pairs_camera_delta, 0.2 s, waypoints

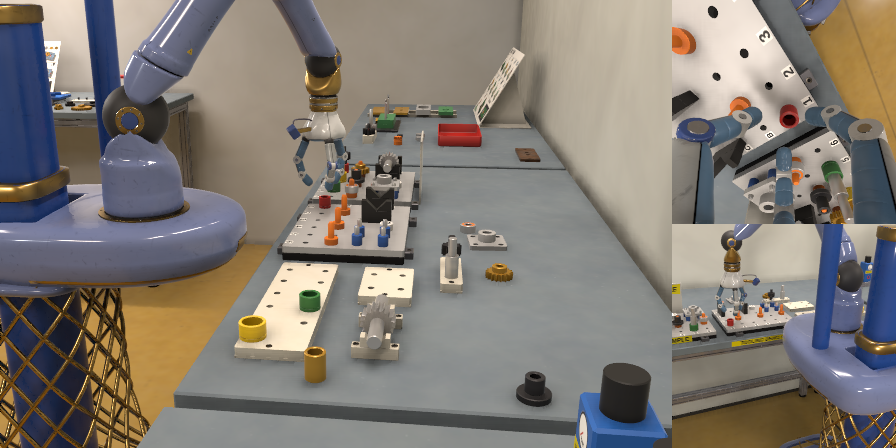R -25 -94 1537, 0 96 29, -30 -28 91, 50, tips 0 -33 146, 28 16 146, -28 16 146. Base. Camera 446, -1 -95 -30

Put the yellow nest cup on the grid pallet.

position x=-3 y=+4 z=-22 rotation rx=-0.2 ry=+0.2 rz=+0.3 grip=+2 thumb thumb_x=+0 thumb_y=-1 thumb_z=+0 index index_x=+1 index_y=+1 index_z=+0 middle middle_x=-1 middle_y=+1 middle_z=+0 | base forward=+0 left=+0 turn_left=+0.0
